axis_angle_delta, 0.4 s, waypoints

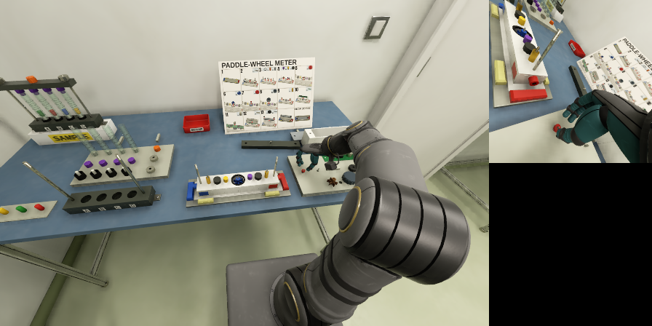R 418 -112 58, 0 0 -100, 85 53 0, 20, tips 13 23 105, 20 55 106, 5 56 105. Base. Head -7 47. Camera 18 149 530, 68 -8 -73, -12 -99 0

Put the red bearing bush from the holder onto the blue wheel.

position: -0.2 -0.1 -1.4; rotation: -0.10 -0.15 0.98 0.5; gripper: 1.3; thumb: 0.0 0.6 -0.1; index: 0.0 -0.4 -0.1; middle: 0.0 -0.2 -0.1
base: 0.0 0.0 0.0
head: 0.5 0.1
